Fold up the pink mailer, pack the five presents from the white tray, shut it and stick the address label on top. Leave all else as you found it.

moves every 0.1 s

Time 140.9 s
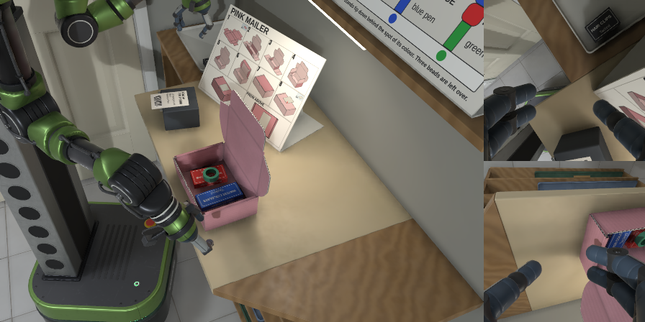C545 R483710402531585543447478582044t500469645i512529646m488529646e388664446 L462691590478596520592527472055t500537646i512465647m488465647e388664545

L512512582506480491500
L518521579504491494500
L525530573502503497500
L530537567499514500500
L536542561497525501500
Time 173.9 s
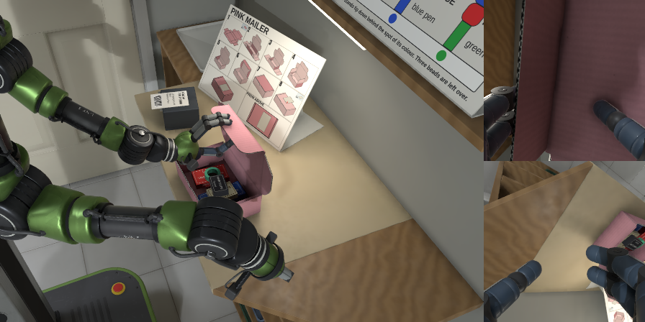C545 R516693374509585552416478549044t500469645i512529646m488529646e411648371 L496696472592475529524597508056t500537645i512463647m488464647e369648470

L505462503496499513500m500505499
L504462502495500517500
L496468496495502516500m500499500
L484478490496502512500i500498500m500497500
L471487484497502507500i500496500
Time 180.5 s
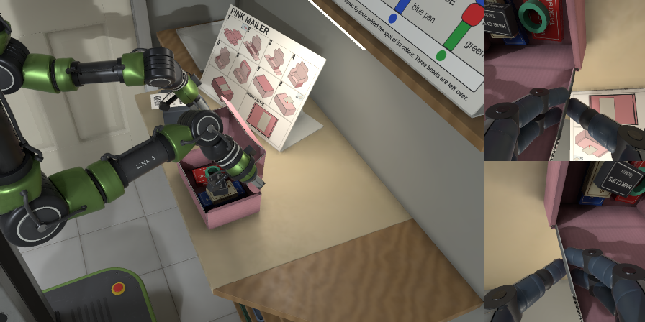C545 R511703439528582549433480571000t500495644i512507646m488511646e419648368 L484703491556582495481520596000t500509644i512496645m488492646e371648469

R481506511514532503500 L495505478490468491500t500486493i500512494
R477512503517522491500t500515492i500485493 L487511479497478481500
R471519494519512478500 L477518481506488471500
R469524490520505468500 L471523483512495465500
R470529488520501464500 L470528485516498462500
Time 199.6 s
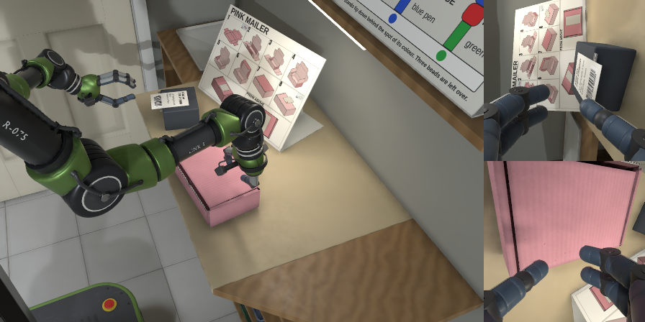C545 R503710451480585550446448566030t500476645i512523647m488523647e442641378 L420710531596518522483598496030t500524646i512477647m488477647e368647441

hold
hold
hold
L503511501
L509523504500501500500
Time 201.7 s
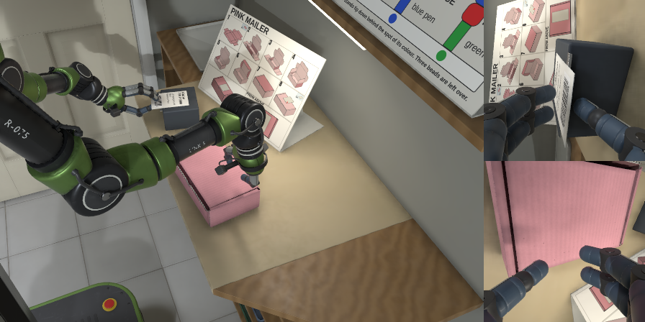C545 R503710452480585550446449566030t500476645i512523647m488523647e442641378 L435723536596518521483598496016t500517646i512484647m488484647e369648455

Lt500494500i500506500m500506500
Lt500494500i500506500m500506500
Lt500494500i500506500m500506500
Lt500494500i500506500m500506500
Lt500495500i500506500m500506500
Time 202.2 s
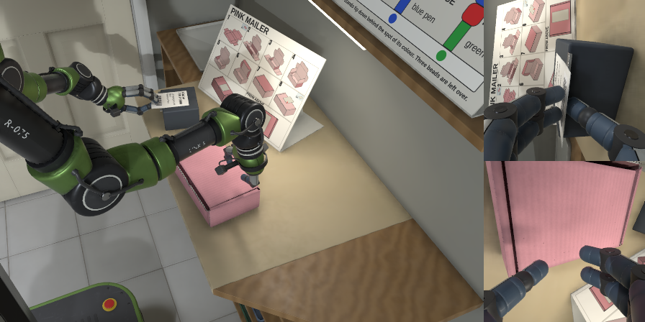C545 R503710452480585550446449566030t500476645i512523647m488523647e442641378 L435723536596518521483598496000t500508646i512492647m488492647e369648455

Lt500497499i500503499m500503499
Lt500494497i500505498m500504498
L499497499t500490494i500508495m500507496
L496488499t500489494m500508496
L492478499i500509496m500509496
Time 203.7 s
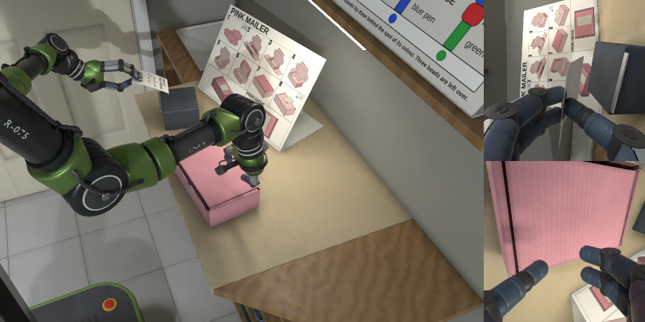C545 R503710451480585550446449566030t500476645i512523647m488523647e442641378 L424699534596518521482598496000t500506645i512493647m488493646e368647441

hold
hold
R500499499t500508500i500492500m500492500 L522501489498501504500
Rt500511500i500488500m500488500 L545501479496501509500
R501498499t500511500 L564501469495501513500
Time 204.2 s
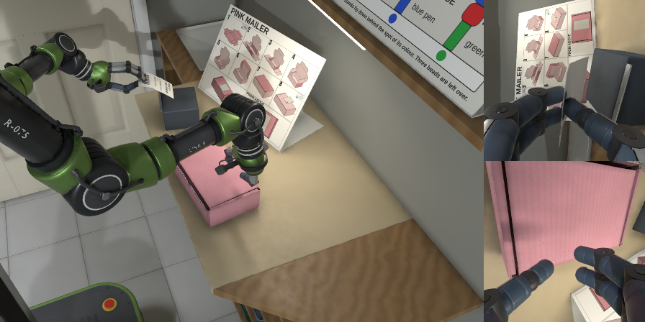C545 R504710452480585549446449566020t500481645i512518647m488518647e442641378 L429700532596522520479598494000t500506645i512493647m488493646e367647440

R501498499500499500500t500504499i500496499m500496499 L570500465496500514500
R501498499t500502500i500497500m500497500 L569501461497497514500
R501498499t500504499i500496499m500496499 L567502458499494513500
Rt500511496i500491497m500491497 L565504453501491511500
Rt500501500i500499500m500499500 L563505449503489508500
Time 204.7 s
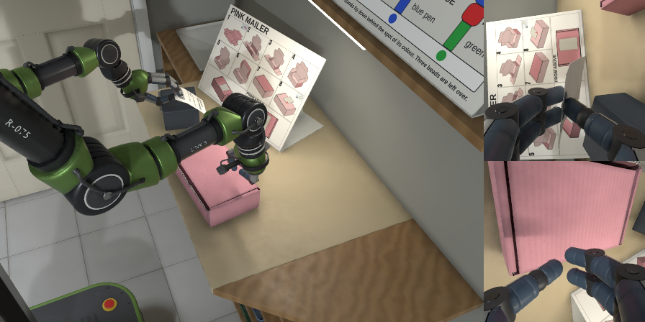C545 R504710452480585549445449566000t500492643i512508645m488508645e442641378 L459702516588541524460591488000t500506645i512493647m488493646e359647442

Rt500505498i500495498m500495498 L559504443505487504500
Rt500495503i500504502m500504502 L554502438507485500500
L547500432508485495500
L539499427507487491500
L527500425506490488500
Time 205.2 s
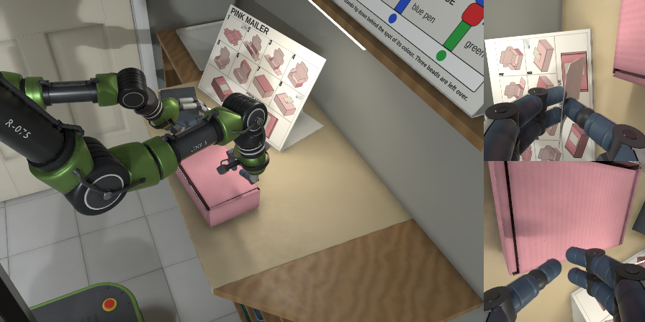C545 R504710451480585549445449566005t500488645i512510647m488510646e442641378 L480703492582536545465593489000t500506645i512493647m488493646e358647450

L516501426504493487500
L506503430502496487500
L500504435501499487500
L496505442500500489500t500491497i500510496
L495505450500501491500
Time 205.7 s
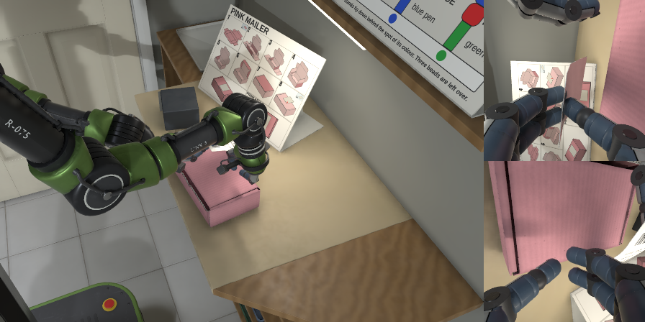C545 R504710451480585549445449566006t500488646i512511647m488511647e442641378 L483704466584521550481598491000t500506645i512494647m488493646e359647455

L497503466499501494500
L498502481
hold
hold
hold
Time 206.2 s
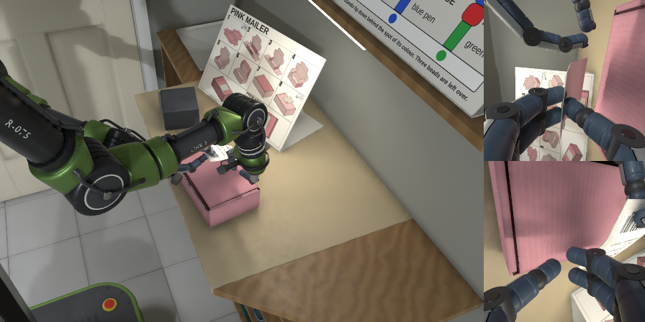C545 R504710451480585549445449566006t500488646i512511647m488511647e442641378 L482705460585518549485598491000t500506645i512493647m488493647e360647456

hold
L499507500
R499500502 L499515500
R495502511 L498522500
R491505523 L497523500500500501500
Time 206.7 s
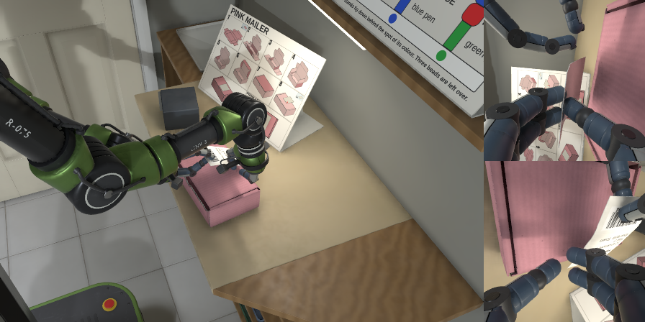C545 R504710453480585549445449566006t500488646i512511647m488511647e443640378 L482709460585518549485598491000t500506645i512493647m488493647e361648456

R486507531 L495521499497500505500
R484509535 L494518497494500510500
R482510536 L493515496491499517500
R482511534 L493513495489500521500
R485515526 L495508496490500517500
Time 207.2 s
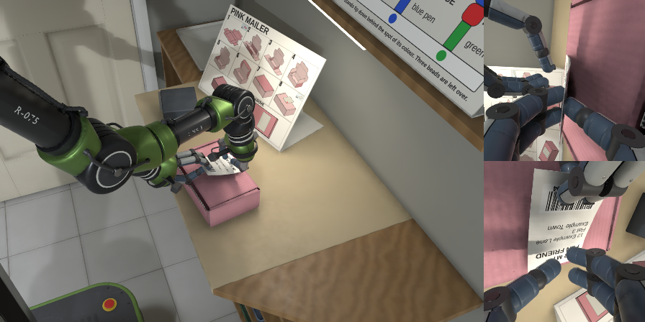C545 R497714467480585549445449566006t500488646i512511647m488511647e444637386 L480717459580537547468593482000t500506645i512494647m488493647e363648455

R489520517
R493521508 L499502498497500505500
R496519502
R498512499
L499499499
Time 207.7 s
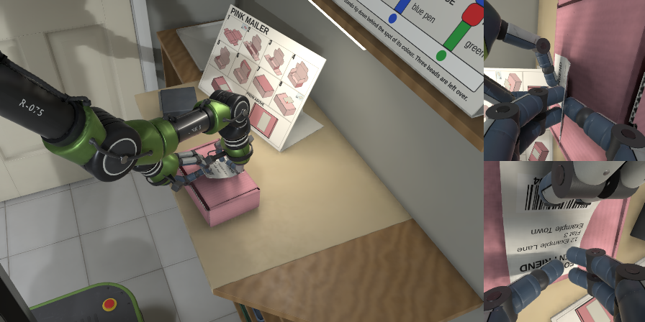C545 R496721470480585549445449566002t500491644i512511647m488511647e446635391 L479718458577544546462590478000t500506645i512494647m488493646e364648454

hold
Rt500495502
Rt500494503
R497503499t500493503
Rt500492503 Lt500493497i500508496m500507497
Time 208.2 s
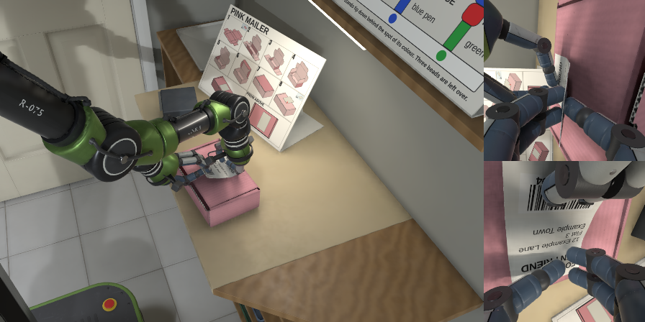C545 R496721470480585549445449566002t500492644i512511647m488511647e446635391 L479718458577544546462590478000t500506645i512494647m488493646e364648454

Rt500491503 L499498499t500498499i500503499m500502499
Rt500490504 L499496499t500501500i500499500m500499500
Rt500490504 L499496499t500502500i500498500m500498500
Rt500489504 L499496499t500503500i500496500m500496500
Rt500489504 L498496499t500504500i500495500m500495500
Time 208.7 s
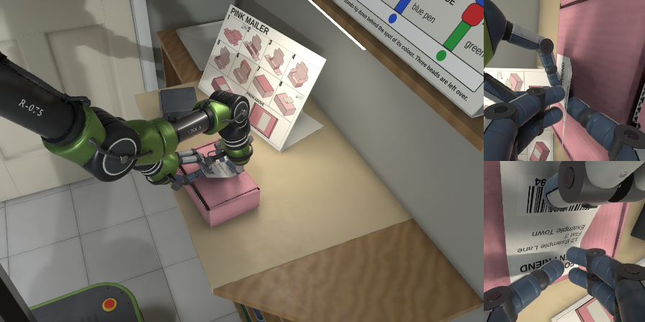C545 R495721470480585549445449566003t500491644i512511647m488511647e446635391 L480717458577544546462590478002t500510646i512491647m488491647e364648454

Rt500488504 Lt500513499i500488500m500488500
L497498499t500517498i500487500m500487500
Rt500487505 L496499498t500516498
L495500498t500510497
Rt500487505 L494500497t500505498
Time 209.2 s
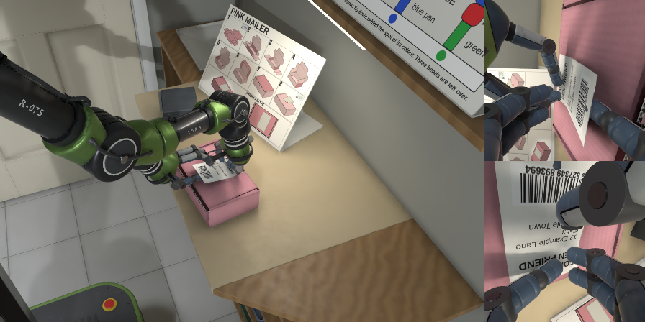C545 R495721470480585549445449566004t500490645i512511647m488511647e446635391 L479716458578544546462590478035t500530645i512478647m488478647e363648455

L493500497t500501499
Rt500486504 L493500497t500499500
L492501497t500497500
L491501496t500496500
Rt500485504 L489501494t500496500
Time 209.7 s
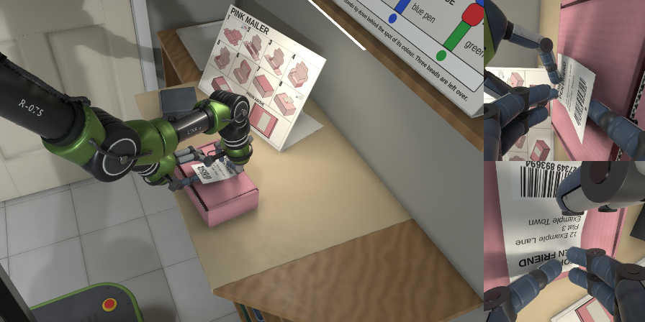C545 R495721470480585549445449566004t500489645i512511647m488511647e446635391 L478717458578543546463590478034t500528645i512477647m488477647e362648455

L486500493t500496500
L483500491t500496499
Rt500484505 L481500490t500496499
L484500491t500496499
hold
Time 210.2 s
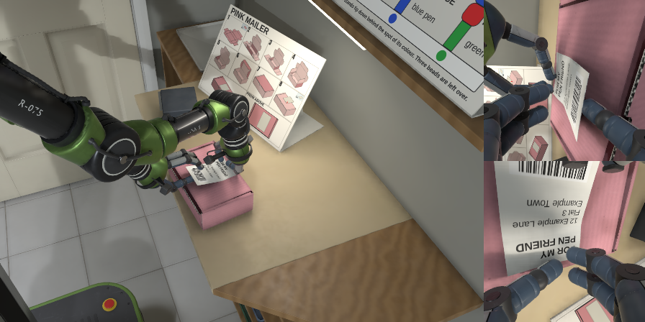C545 R495721470480585549445449566004t500489645i512511647m488511647e446635391 L473717455578543546463590478030t500525646i512477647m488477647e359647456

Rt500483505 Lt500497499
hold
hold
Rt500483505
hold
R499507499
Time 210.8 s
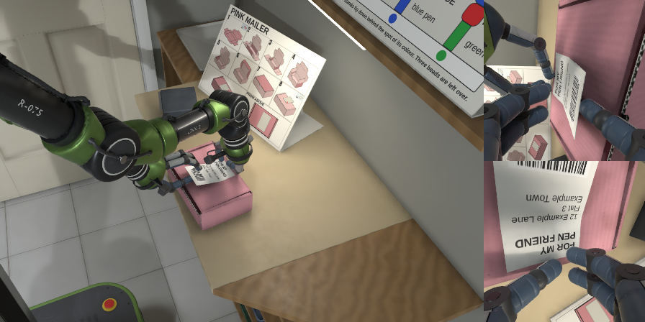C545 R495720470480585549445448566005t500489645i512511647m488511647e446635391 L472717454577544546462590478029t500523645i512477647m488477647e358647457

R499508499t500482505
R499510499
R499511499 Lt500501500
L499500499
Rt500481505 L498500499
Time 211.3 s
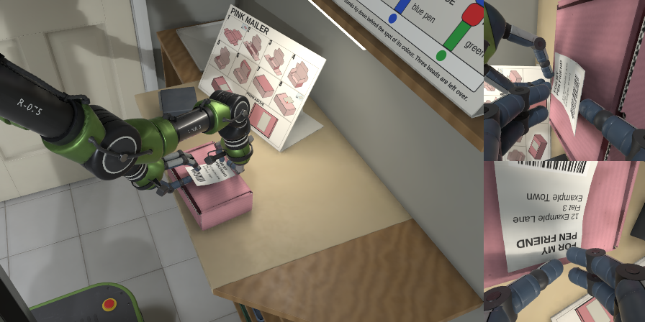C545 R496721470480585550445449566003t500490645i512511647m488511647e446634392 L472717454577544546462590478029t500523645i512477647m488477647e358647457

Rt500480505 L497500499
Rt500479506 L496499499
Rt500478506 L496500498
Rt500477506 L496500498
L496501498
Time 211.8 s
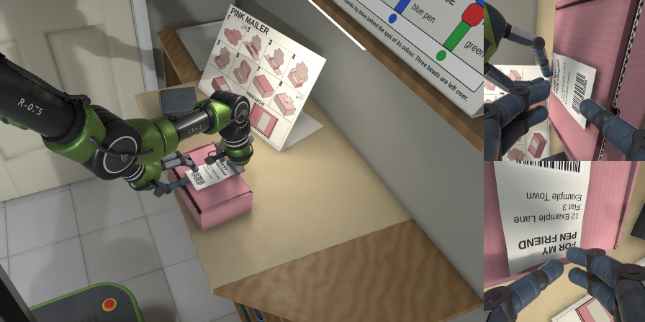C545 R496721470480585550445449566003t500491644i512511647m488511647e447634392 L470717453577544546462590478029t500524645i512477647m488477647e357647457

Rt500476506 L495501498
L494501497
Rt500475506 L494501497
hold
Rt500475507 L498500499
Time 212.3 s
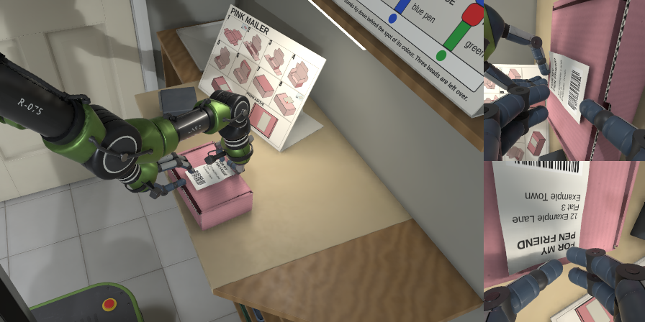C545 R496721470480585550445449566004t500490644i512511647m488511647e446634392 L468717452577544546462590478029t500524645i512477647m488477647e356647458

Rt500475507
Rt500474507 L500500500
hold
Rt500474506
hold
Rt500474506
L501501501
Rt500473506
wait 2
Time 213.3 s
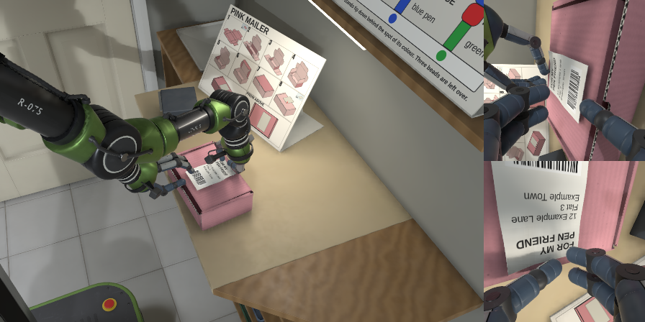C545 R496720470480584550445448566005t500489645i512511647m488511647e447634392 L468717452577544546462590478029t500524645i512477647m488477647e356647458

R498503499 L489503498t500497501i500505500m500504500
R498495499t500472506 L478507495t500489501i500512500m500512500
R497491498 L469514496
R496490496 L468519498500501500500t500497499i500504499m500503499
R493496493t500483502 L472525502t500497499i500503499m500503499
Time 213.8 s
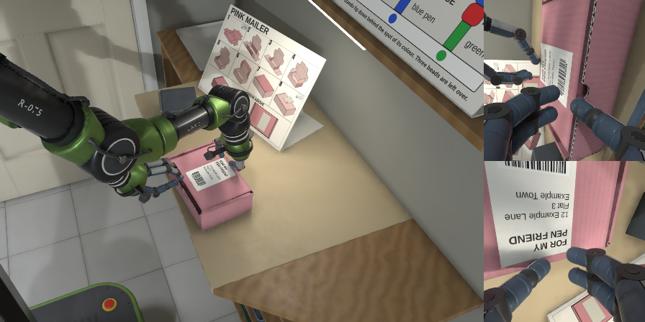C545 R495718471480585549445449566019t500475650i512511647m488511647e445635391 L460721451577544545462590478010t500514646i512487647m488487647e351646461

R490503492t500490501 L479528505t500496499i500503499m500502500
R490509492t500496500 L491528507t500491498i500507498m500506499
R491514493t500501500 L502525508t500498500i500501500m500502500
R493515495t500503499 L507517506t500499500i500502500m500501500
R493515496t500504499 Lt500503501i500498501m500499501
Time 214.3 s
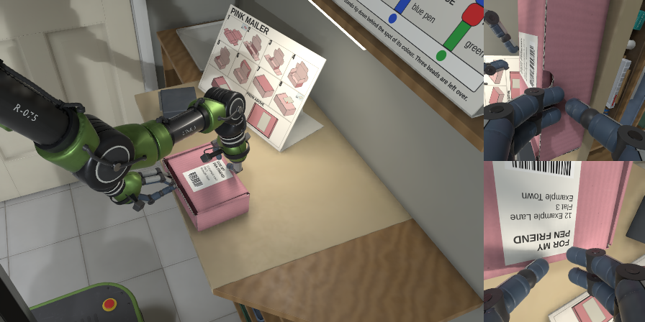C545 R494718469481585550444449566016t500477648i512511647m488511647e443637388 L457731453578544545462590478002t500510645i512492645m488491645e352646460

R490512496t500503500 Li500497501
R484510494t500503500 Li500496502m500497502
R476509490t500503500 Li500495502
R468508485t500502500 Lm500496502
R460508478t500502500 Li500494502
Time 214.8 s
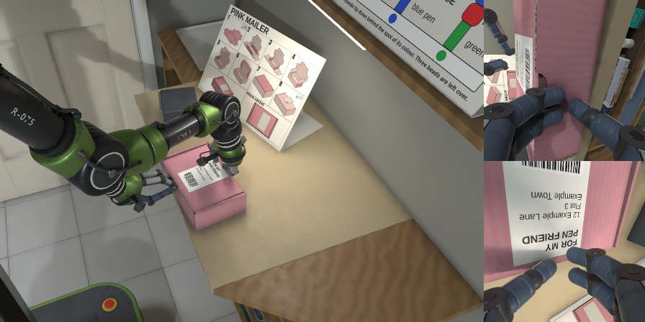C545 R491719468482585550444449565010t500483647i512511647m488511647e440639385 L456732454577544545461590478002t500512645i512493644m488493645e352646461

R451509472t500504500 Lm500493503
R446511469t500507499 L509500500i500488506m500489505
R444512470t500511497 Li500485508
R500500500500500500500t500516496i500501500m500501500 L500500500500500500500i500481510m500483508
R505502504500500501500t500522494 L503500500t500500501i500476511m500481508
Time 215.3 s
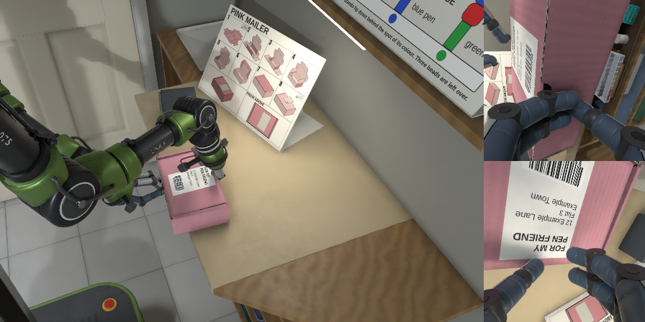C545 R483716461488584552439452563023t500471650i512511647m488511647e430644374 L450732453577545545460589479000t500513645i512504638m488499642e349645463

Rt500526493 Li500473512m500478509
Rt500522492 Li500471510m500478507
Li500472509m500480506
R493501495499501503500 L505495498i500474507m500481505
Rt500506497 Li500475506
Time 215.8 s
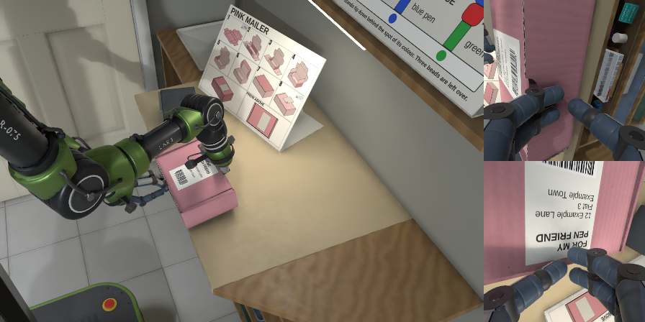C545 R487716465488584554440451563000t500495643i512512647m488511647e433643377 L450733454577546545460589478006t500512646i512491647m488488647e349645463

Rt500503498
Rt500501499 Li500476505
R493505496t500499500
Rt500499501 Lm500486503
Rt500499501
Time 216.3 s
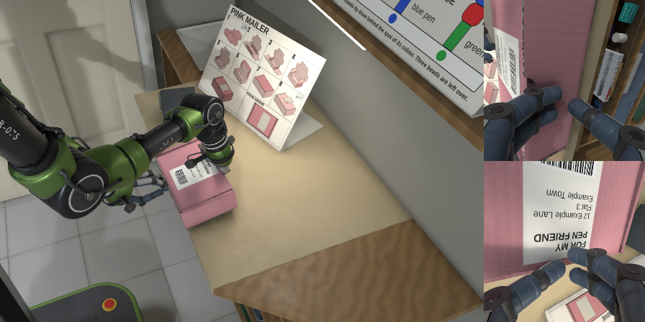C545 R487716465488584553441451564003t500491644i512512647m488511647e433643377 L450733454577546545460589478007t500512646i512489647m488487648e349645463

Rt500500501 Lm500488503
Rt500501500
Rt500502499 Lm500490502
Rt500503499 Lm500491502
hold
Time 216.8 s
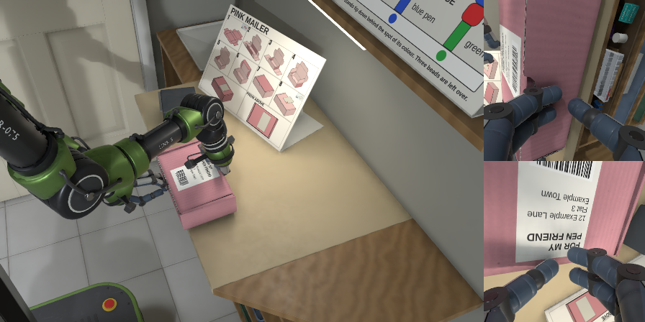C545 R487716464488584553440451564009t500485646i512512647m488511647e433643377 L450733454577546545460589478008t500512646i512489647m488485648e349645463

Rt500505498 Lm500493502
Li500477504
R493504496t500506498 L509496499m500494502
R495505497t500507498 L510496499m500495501
R499506498 L514497501
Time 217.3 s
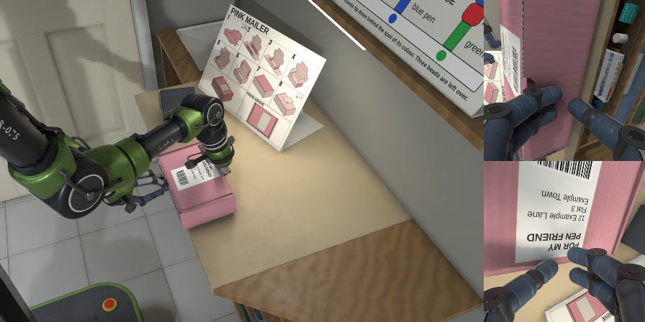C545 R487716465488584553440451564009t500486646i512512647m488511647e433643378 L451733454577545545460589478007t500512646i512490646m488487647e349645463

R504507500t500507497 L517498503i500476505m500495501
R508509501t500507497 L520500504m500495502
R510509502 L522500505m500496502
R508510502 L521500504
R506509501t500506498 L518500504i500476506m500497501
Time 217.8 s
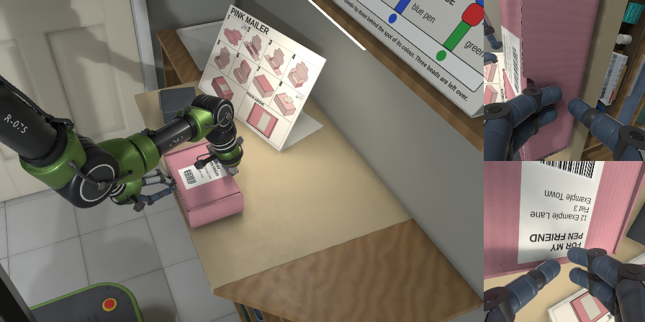C545 R492718467488584553441451564007t500487645i512512647m488511647e437641382 L455734456577545545460589479007t500512646i512489646m488487647e352646460

R503507500 L514499502
R502505499 Li500476506m500498501
R502502499
R503501500 Lm500499501
R502497500t500504499 Lm500501500
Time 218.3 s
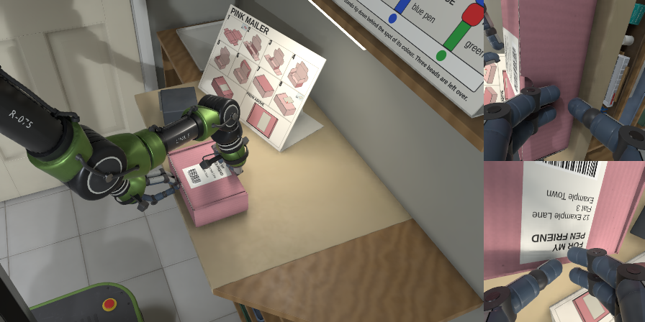C545 R495719468487584553441451564005t500490645i512512647m488511647e440639384 L458734456577545545460589479010t500512646i512487647m488485648e353647459

R501493500 Lm500502499
R497489498t500502499 Li500480505m500503499
R494487497 Li500482504m500503499
R493489496t500501499 Li500485503
R494493496 Li500487503
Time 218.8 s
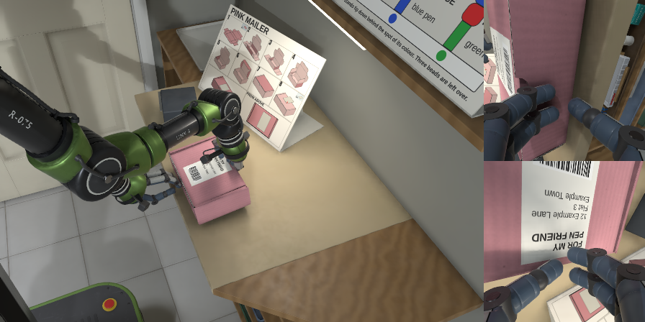C545 R495715468487584553441451564005t500490644i512512647m488511647e440639384 L458734456577545545460589478010t500512646i512483649m488488647e353647459

Rt500500501 Li500488503
Li500489503
Rt500500501 Li500490502
Rt500501499 Li500491502
Rt500501499 Li500492502
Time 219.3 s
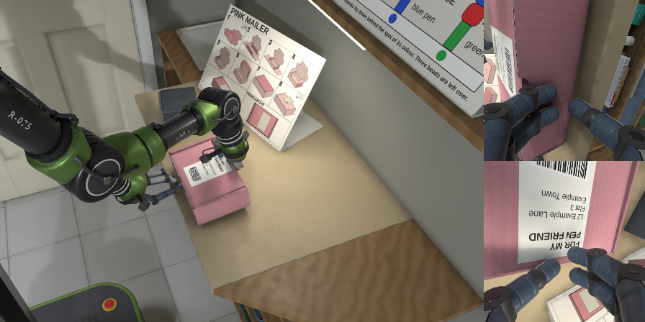C545 R495715468487584553441451564007t500487646i512512647m488511647e439640384 L458734457577545545460589478009t500512646i512485649m488489647e354647459

Li500492502
R498502499 L503498499i500493502
R500505499 L504499499i500494501
R502508500t500502499 Li500494501
R503511500 L505499500i500494501
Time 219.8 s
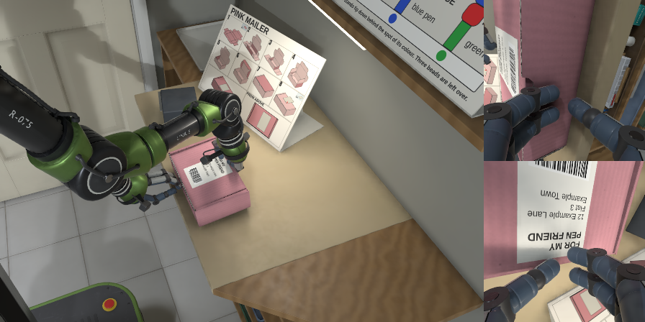C545 R495717468487584553441451564008t500487646i512512647m488511647e440639384 L459735457577545545460589478008t500512646i512487648m488489647e354647458

R505511501 L504499500i500494501
R505510501 L502500500i500499500
R506507501t500499500 L499500499i500503499
R507504501 L496499498i500505499
R507501502 L494497497i500506499
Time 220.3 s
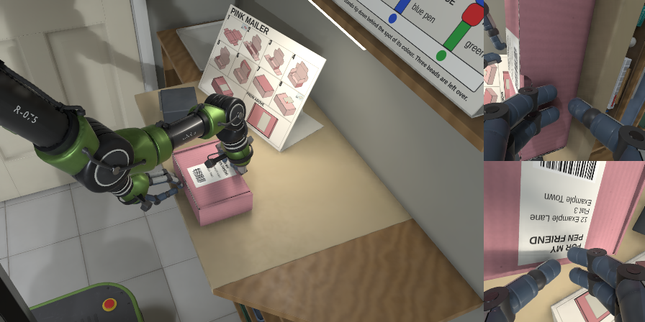C545 R498720469486584553441450564006t500488645i512512647m488511647e443637387 L459734456577545545461589478008t500512646i512485648m488489647e355647458

R507499502 L492497496
R507496503t500499501 L493497496i500503499
R506493502 L494497497
R504489501
R501485500 L498497499
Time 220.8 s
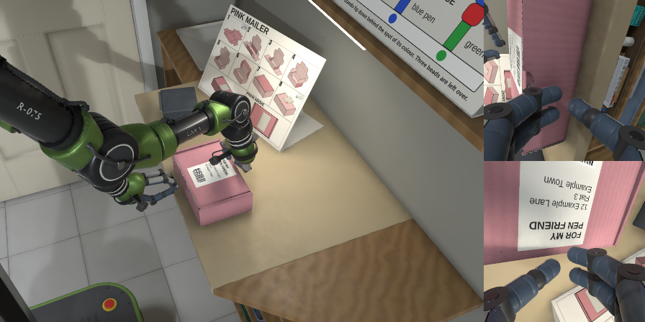C545 R500718470487584553441451564007t500487646i512512647m488511647e445636389 L457733456577545545461589478006t500512646i512489647m488489647e353646459

R499486499
R498490499
hold
hold
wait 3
L499499499
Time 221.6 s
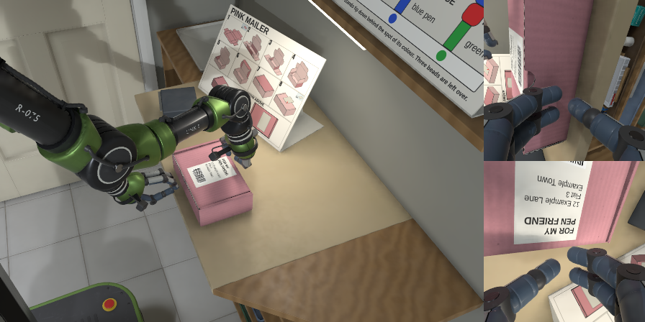C545 R500715470486584552441451564007t500487646i512512647m488511647e444637388 L457733455577545545461589478006t500512646i512489647m488489647e353646459

L498499498
hold
L498499499
hold
hold
R491503499498506504500 L502498505500506499500
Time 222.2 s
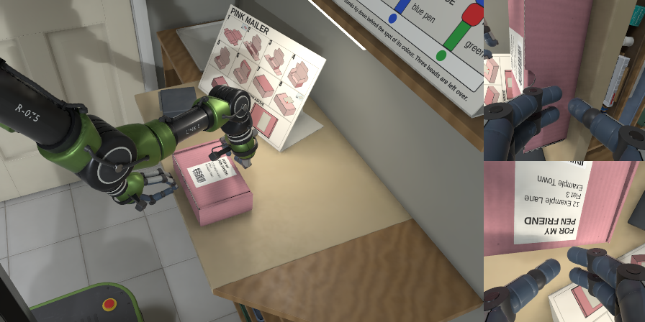C545 R500715470487584552441451564007t500487646i512512647m488511647e444637388 L457733455577545545461589478006t500512646i512489647m488489647e352646460

R483507499497511508500 L504497509500511498500
R480511498497510508500 L505497510500511498500
R483514498 L506496507
R489514498 L505497504
R493514497500501501500 L505498502
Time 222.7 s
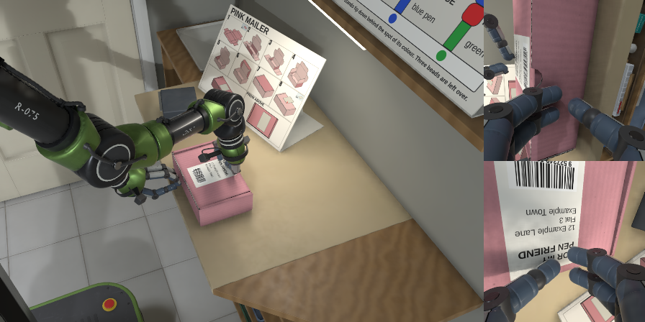C545 R494720469485585551452449571007t500488646i512512647m488511647e443637389 L459732458582544537460590482006t500512646i512489647m488489647e349646458

R493509496 L503499501500500500500
R488506494
R479504491 L500500500
R471503488t500495502
R464503484t500493502
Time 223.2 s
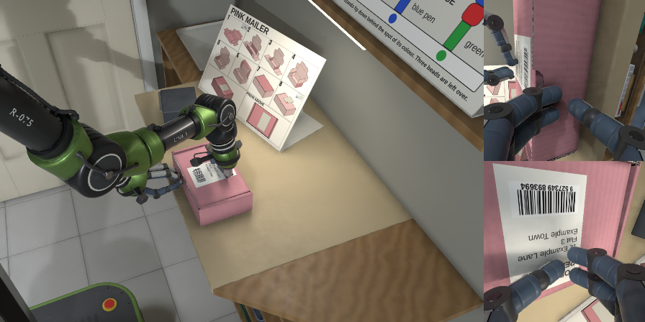C545 R490721468486584552452448571003t500492644i512512647m488511647e440639386 L460732459582544536460590482006t500512646i512489647m488489647e350646458

R459503482t500492503
R457503481t500492503
R460502482t500492503
R473497485t500491503
R490492490t500491503
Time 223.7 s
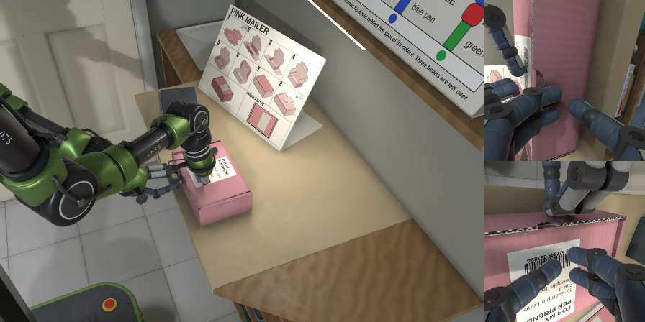C545 R475721461486584552452448571007t500488645i512512647m488512647e429644375 L460732459582544537460590482006t500512646i512489647m488489647e350646458

R514489498
R535489505
R552493510t500501500
R558499510t500504499
R547507508t500505499
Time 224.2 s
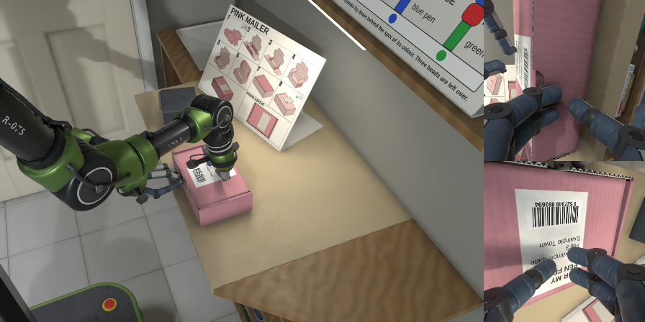C545 R490719463485584552452448571010t500484647i512512647m488512647e436642381 L460732459582544537460590482006t500512646i512489647m488489647e350646458

R530511505t500504499
R513510502
R501506498
R487504493
R475504489t500495502
